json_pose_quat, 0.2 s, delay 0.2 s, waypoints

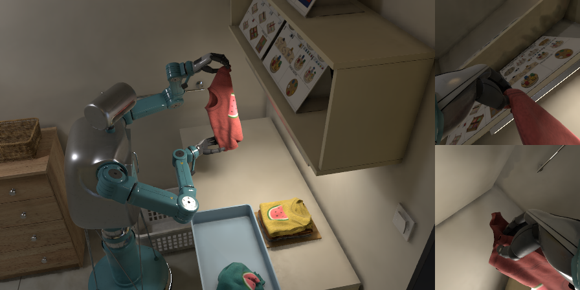R 567 38 251, 98 -17 0, 17 98 0, 30, tips 15 27 123, 21 71 125, 4 73 125. L 597 71 631, 90 -15 -41, -40 7 -91, 3, tips 13 -41 123, 21 -59 125, 4 -60 125. Base. Camera 289 -1435 1378, 14 79 -60, 98 -19 -3
{"right": {"position": [0.567, 0.038, 0.251], "rotation": [0.704, 0.062, 0.705, -0.062], "gripper": 0.030, "thumb": [0.015, 0.027, 0.123], "index": [0.021, 0.071, 0.125], "middle": [0.004, 0.073, 0.125]}, "left": {"position": [0.597, 0.071, 0.631], "rotation": [0.352, -0.541, 0.642, -0.413], "gripper": 0.003, "thumb": [0.013, -0.041, 0.123], "index": [0.021, -0.059, 0.125], "middle": [0.004, -0.060, 0.125]}, "base": [0.000, 0.000, 0.000]}

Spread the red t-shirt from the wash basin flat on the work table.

{"right": {"gripper": 0.014, "thumb": [0.017, 0.038, 0.121], "index": [0.021, 0.063, 0.123], "middle": [0.004, 0.068, 0.124]}, "left": {"gripper": 0.000, "thumb": [0.017, -0.054, 0.118], "index": [0.020, -0.048, 0.121], "middle": [0.004, -0.055, 0.123]}, "base": [0.000, -0.001, 0.000]}
